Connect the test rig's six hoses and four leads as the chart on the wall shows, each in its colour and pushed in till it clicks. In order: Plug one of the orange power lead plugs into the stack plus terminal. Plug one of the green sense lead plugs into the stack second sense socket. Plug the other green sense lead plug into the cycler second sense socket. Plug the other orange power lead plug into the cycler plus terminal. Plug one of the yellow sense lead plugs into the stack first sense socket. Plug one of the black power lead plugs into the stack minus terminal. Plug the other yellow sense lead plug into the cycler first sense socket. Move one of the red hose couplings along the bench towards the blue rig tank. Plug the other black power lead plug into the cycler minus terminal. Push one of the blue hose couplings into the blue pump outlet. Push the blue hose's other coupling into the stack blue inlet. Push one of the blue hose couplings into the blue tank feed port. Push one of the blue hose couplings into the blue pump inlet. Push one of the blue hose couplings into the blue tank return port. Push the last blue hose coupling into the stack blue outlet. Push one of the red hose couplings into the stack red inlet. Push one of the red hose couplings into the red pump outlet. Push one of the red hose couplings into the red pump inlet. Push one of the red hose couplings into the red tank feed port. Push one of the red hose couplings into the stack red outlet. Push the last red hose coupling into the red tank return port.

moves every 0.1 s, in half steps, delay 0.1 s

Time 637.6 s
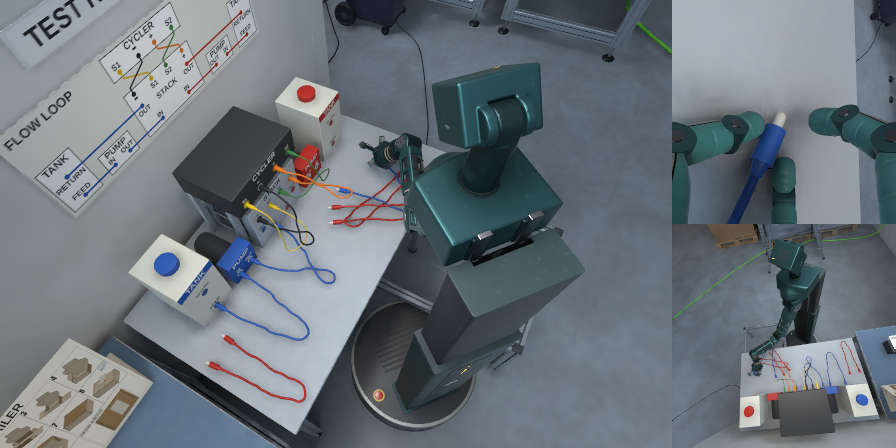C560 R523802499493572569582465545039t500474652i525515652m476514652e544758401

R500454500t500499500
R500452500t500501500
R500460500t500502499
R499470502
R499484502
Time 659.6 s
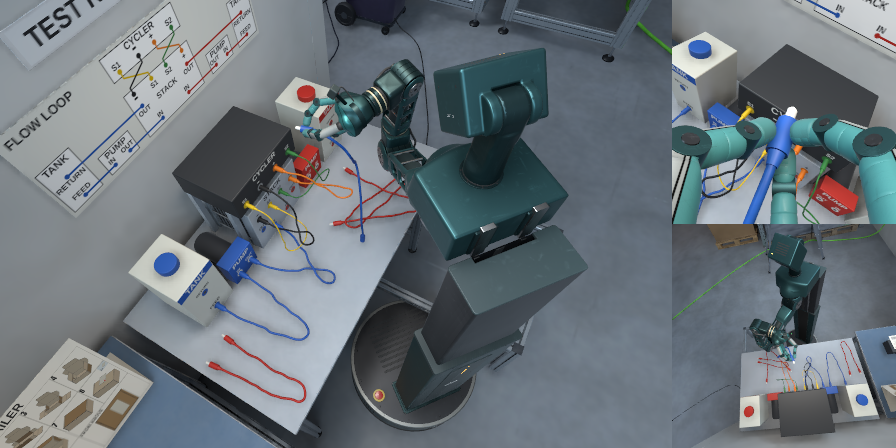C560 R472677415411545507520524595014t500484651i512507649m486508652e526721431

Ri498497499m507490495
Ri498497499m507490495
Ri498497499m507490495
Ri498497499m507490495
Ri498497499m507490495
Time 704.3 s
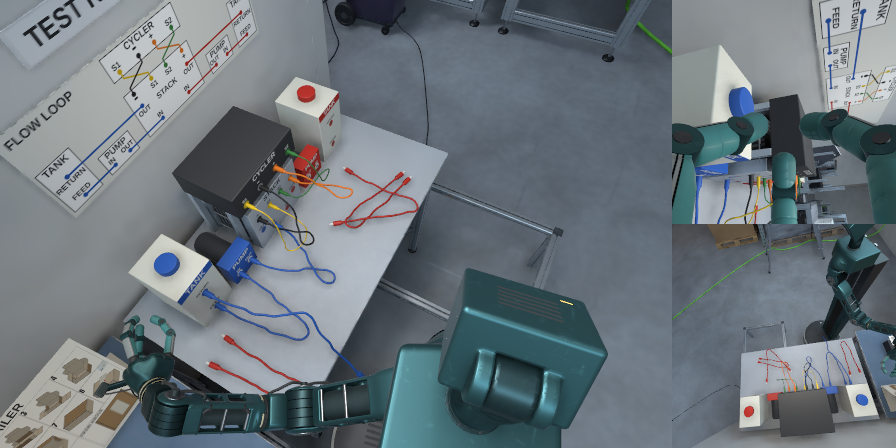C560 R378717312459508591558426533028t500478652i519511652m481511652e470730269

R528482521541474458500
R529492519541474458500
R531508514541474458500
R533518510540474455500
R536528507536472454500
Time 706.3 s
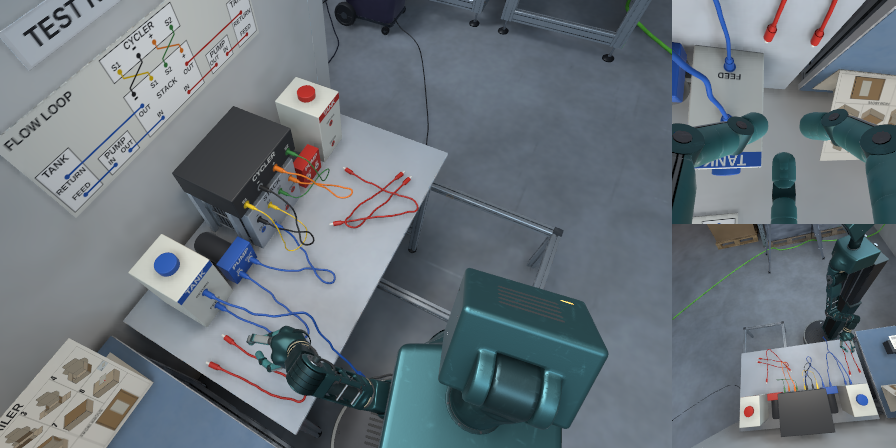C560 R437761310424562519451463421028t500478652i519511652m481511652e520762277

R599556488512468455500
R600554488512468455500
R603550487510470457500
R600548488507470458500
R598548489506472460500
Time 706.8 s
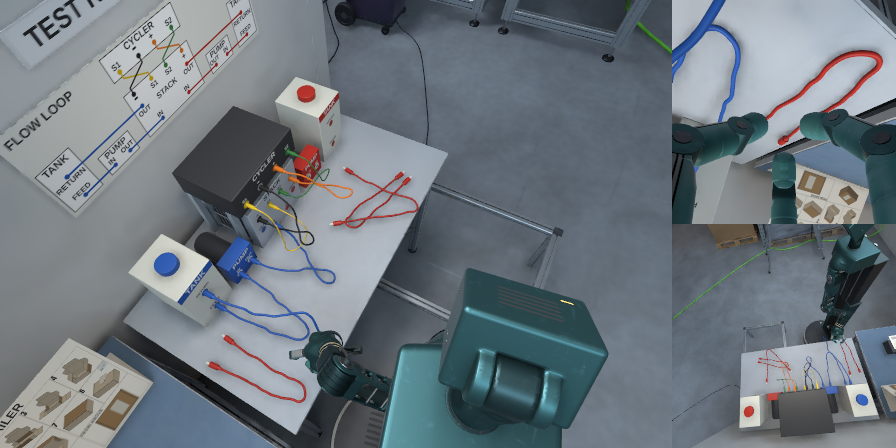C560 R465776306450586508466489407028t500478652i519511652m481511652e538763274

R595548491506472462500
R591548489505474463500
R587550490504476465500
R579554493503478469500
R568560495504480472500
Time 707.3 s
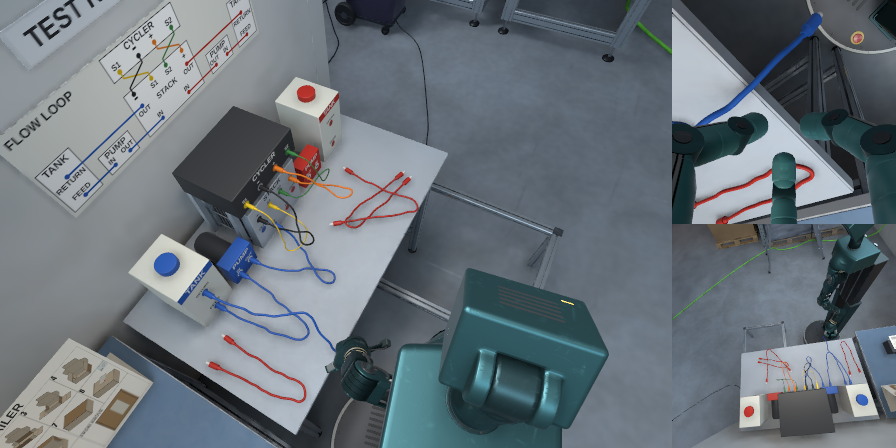C560 R490789303480598504488501401028t500478652i519511652m481511652e556761269

R546568498503486480500
R522572499502492488500
R505564504502496494500
R497550503501498498500
R495528502
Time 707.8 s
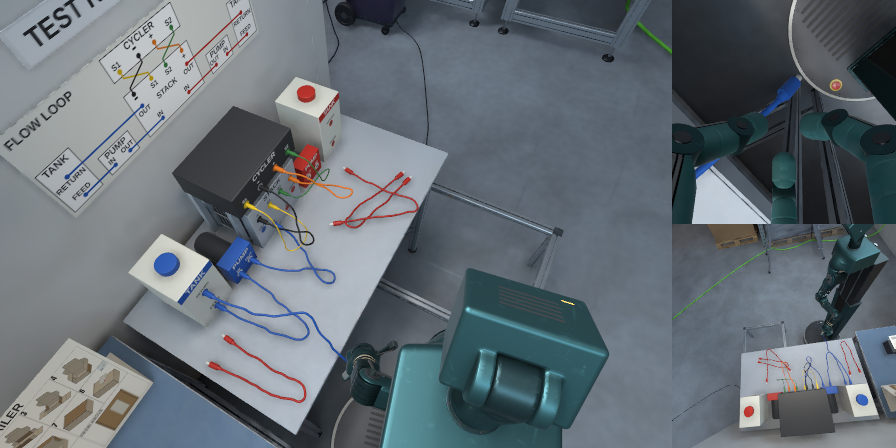C560 R498807304493600505498504400028t500478652i519511652m481511652e565758267

hold
hold
hold
R505520498
R508544495
R511560493
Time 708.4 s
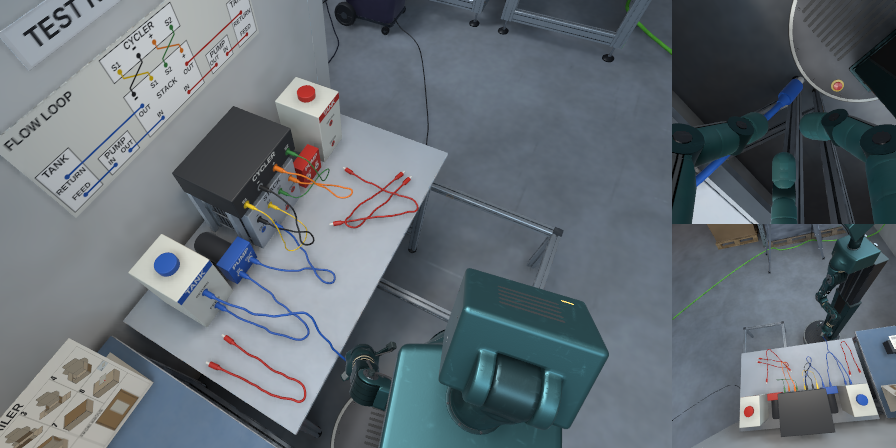C560 R498810303493600504498504400028t500478652i519511652m481511652e565758267

R510564495
R505560498
R497552501
R490542505
R488530508
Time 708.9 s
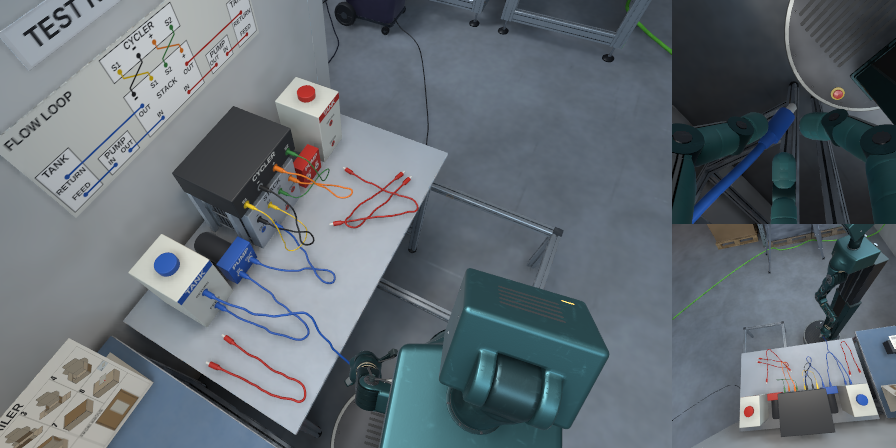C560 R500826303493600504498504400028t500478652i519511652m481511652e566758267

R492516505
hold
R500500500
hold
Rt500505500i497498500m504498500
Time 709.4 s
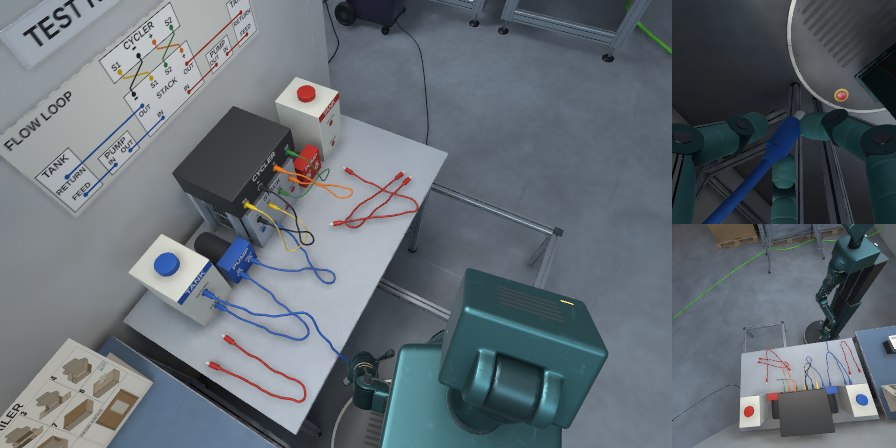C560 R498830304493600504498504400028t500478652i519511652m481511652e564759267

hold
Rt500505500i497498500m504498500
Rt500505500i496498500m504498500
Rt500505500m504498500
Rt500501500i496498500m502499500
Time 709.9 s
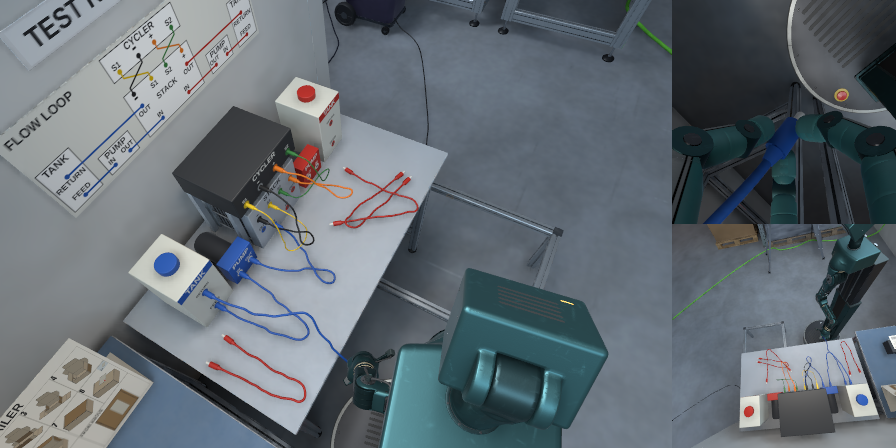C560 R498830304493600504498504400019t500483652i516509652m485509652e564759267

Rt500504498i495497498m506496497
Rt500512493i485491491m516491490
Rt500520489i477487484m525486483
Rt500520488i477486483m525485482
Ri478488485
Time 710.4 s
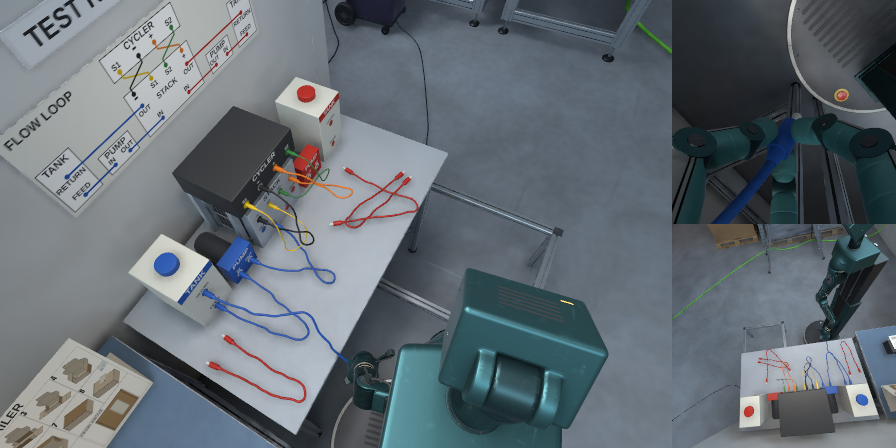C560 R498830304493600504498504400012t500486652i512507651m487508652e564759267

hold
hold
hold
hold
hold
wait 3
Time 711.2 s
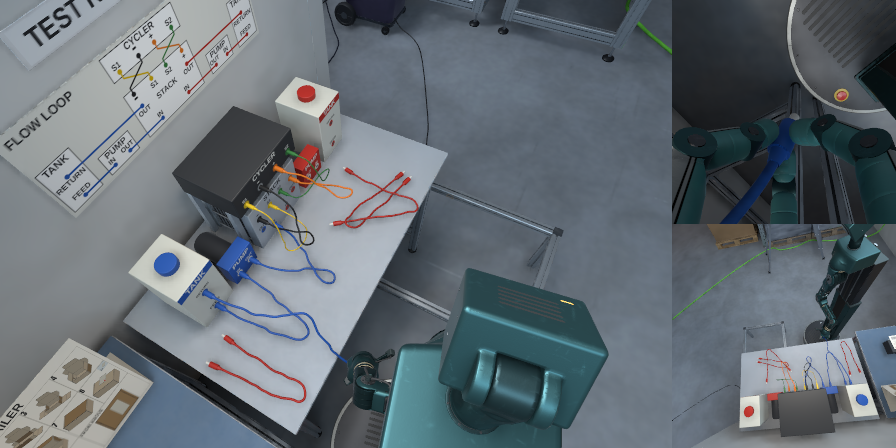C560 R498830304493600504498504400011t500487651i512507651m487507651e564759267

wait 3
Ri479488486m524485483
Rm524485483
Rm524484482
Rm524484482
Rm524484482
Rm524484482
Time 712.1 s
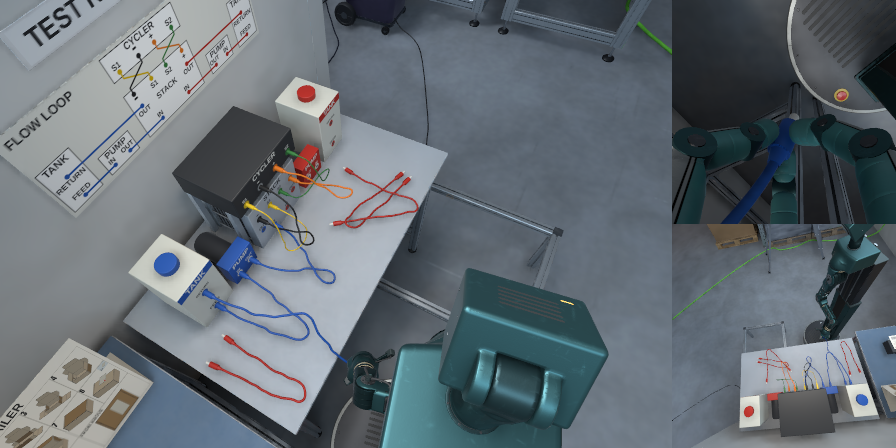C560 R498830304493600504498504400011t500487651i512507651m487507651e564759267

Rm524484482
Rm524484482
Ri479489486m524484482
Rm524484482
Rm524484482
Rm524484482
Rt499519489m524484482
Rt499519489m524484482
Rt499519489m524483482
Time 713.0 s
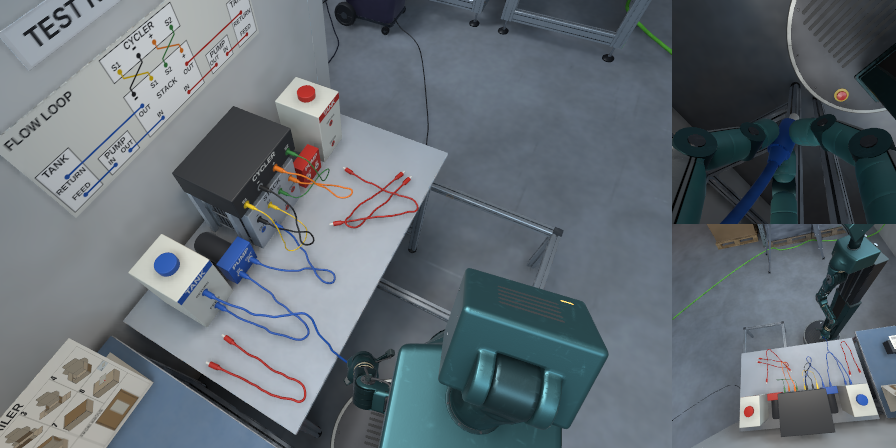C560 R498830304493600504498504400011t500487651i512507651m487507651e564759267

Rt499519489m524483482
Rt499519489m524483482
Rt499519489i479489486m523483482
Rt499519489i479489486m523483482
Rt499519489i479489486m523483482
Rt499519489i479489486m523483482
Rt499519489i479489486m523483482
Rt499519489i479489486m523483482
Rt499519489i480489486m523483482
Rt499519489i480489486m523483482
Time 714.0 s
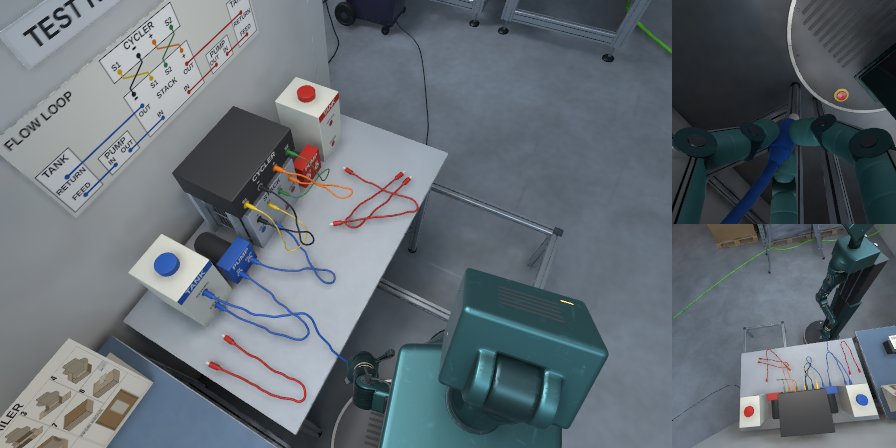C560 R498830304493600504498504400011t500487651i512507651m487507651e564759267

Rt499519489i480489486m523483482
Rt499519489m523482482
Rt499519489i480489487m523482482
Rt499519489i480489487m523482482
Rt499519489i480489487m523482482
Rt499519489i480489487m523482482
Rt499519489i480489487m523482482
Rt499519489i480489487m523482482
Rt499519489i480489487m523482481
Rt499519489i480489487m523482481
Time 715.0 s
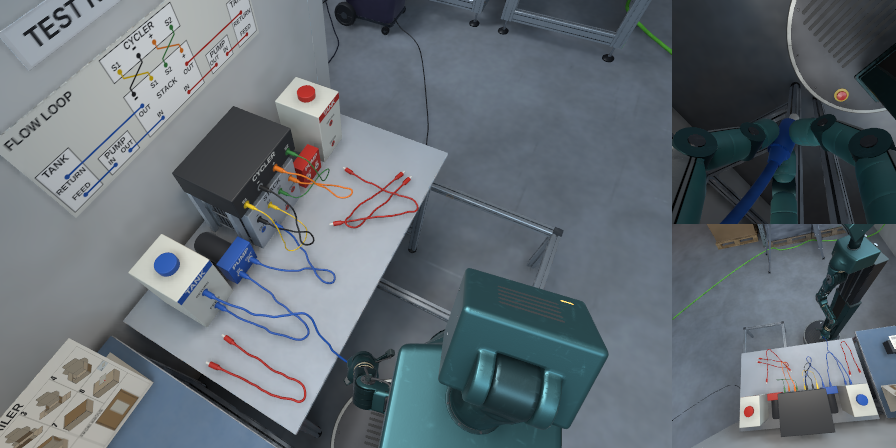C560 R498830304493600504498504400011t500487651i512507651m487507651e564759267

Rt499519489i480489487m523482481
Rt499519489i480490487m523482481
Rt499519489i480490487m523482481
Rt499519489i480490487m523482481
Rt499519489i481490488m523482482
Rt499519489i481490488m523482482
Rt499519489i481490488m523482482
Rt499519489i481490488m523482482
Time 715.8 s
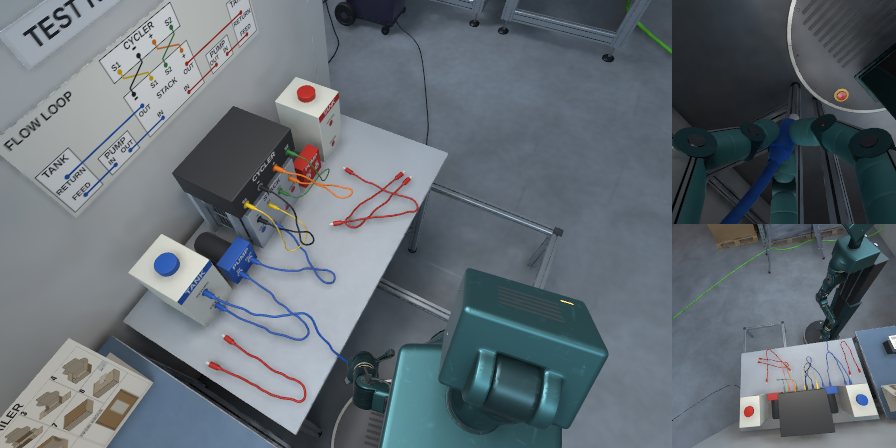C560 R498830304493600504498504400011t500487651i512507651m487507651e564759267

Rt499519489i481490488m523482482
R498496499498502499500t499518490i482490489m521482483
R494482500485508499500t499516491i484491490m520483485
R487466500473516498500t499515492i485492491m519484486
R483450500460524500500t499515492i486493492m518484487
R479438499450530503500t499514492i487493492m517484487
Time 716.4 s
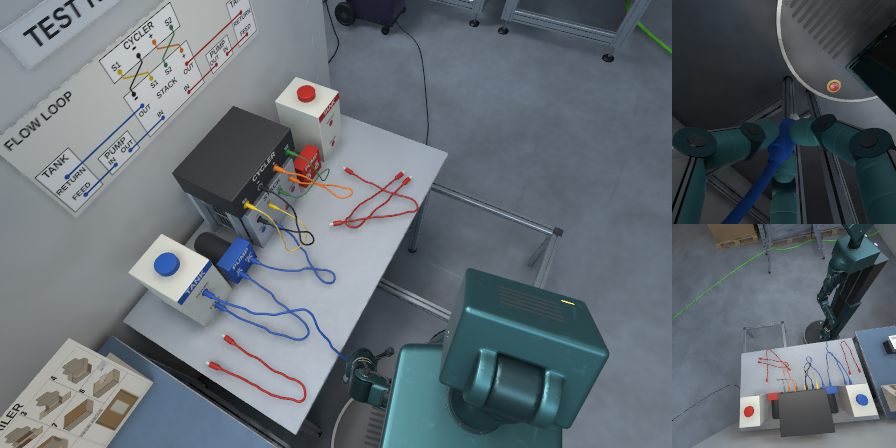C560 R497826303493600495492494400011t500487651i512507651m487507651e560760265

R478432501445532510500t499514493i487494493m517485488
R479434499445534516500t499514493i488494493m516485488
R475436497448536519500t499514493m516485488
R468438494451538522500t499514492i488494494m516485488
R460442492457542524500t499514492i488494494m516485488
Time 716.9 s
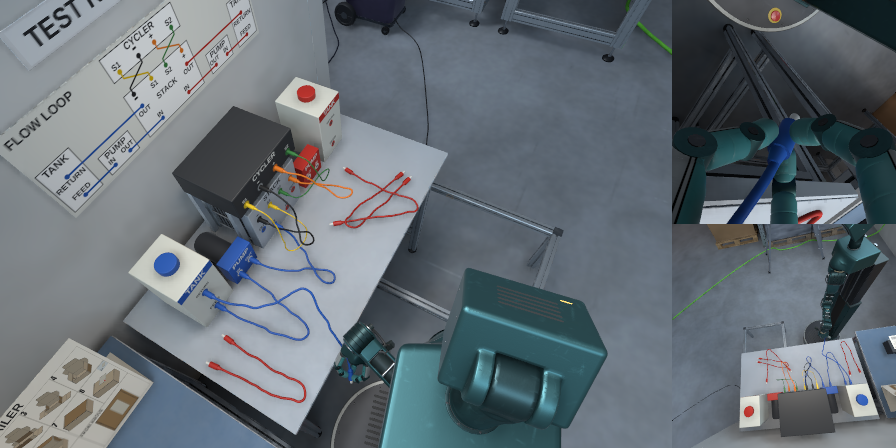C560 R490809301476586454468449420012t500486651i512507651m487507651e544763267

R451448488461546526500t499514492i489494494m516485488
R442452485463548525500t499514493m516485488
R433456484467552526500t499514493m516485488
R426458481469554525500t499514493i489494494m516485488
R418460480472554524500t499514493i489494494m516485488
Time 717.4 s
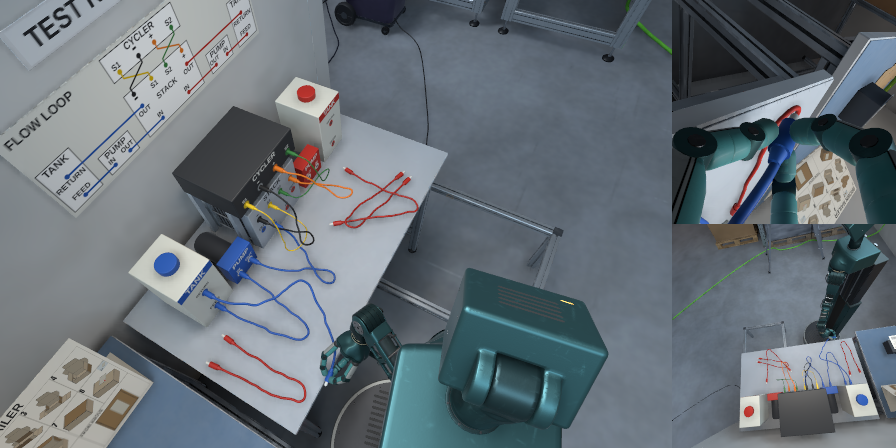C560 R475795298437557448459418460012t500486651i512507651m487507651e541763268

R414460485473556522500t499514493i489494494m516485488
R412456491472556519500t499514492i489494494m516484487
R413454498467554513500t499514492i489494494m516484487
R414450507463550508500t499514492i489495494m516484487
R415446517457546506500t499514492m515485488
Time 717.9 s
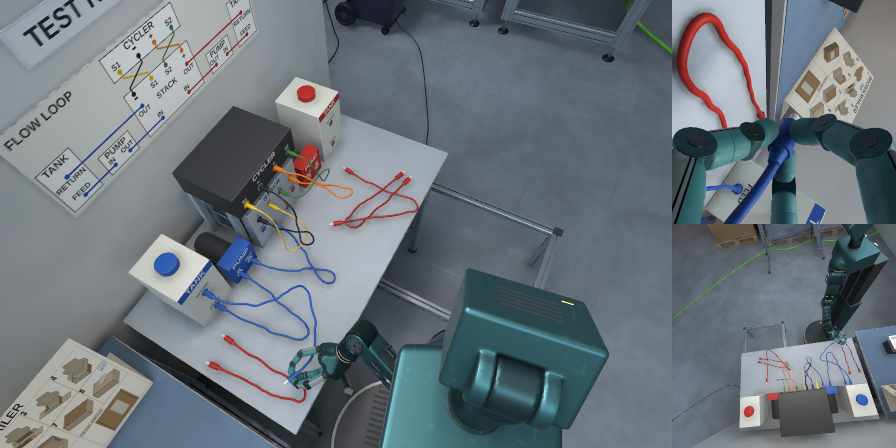C560 R452783295409534475464407504012t500486651i512507651m487507651e545763267

R417444527454542504500t499514492m515485488
R425442536451540505500t499514492m515485488
R434440546449540505500t499514493i489495495m516484488
R448438555453542506500t499513494i491496496m514485490
R460434562457544507500t499510495i495498498m511488492
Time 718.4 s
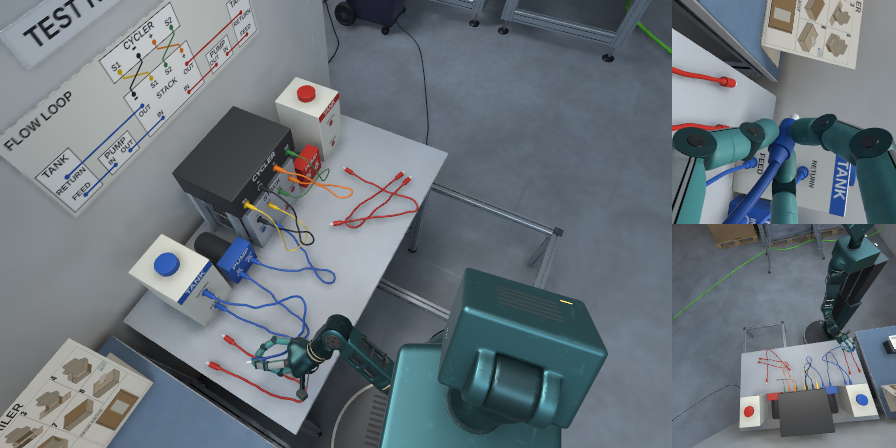C560 R432768304403525500479418553012t500486651i512507651m487507651e533763277

R476432570463544508500t499511495i494497498m513487491
R489434575467544507500t499510495i495498498m512487491
R500440579473542505500t499510495m512487492
R510448583478540502500t499510494i494498497m512487491
R520460589485536499500t499511494i494498497m512487491
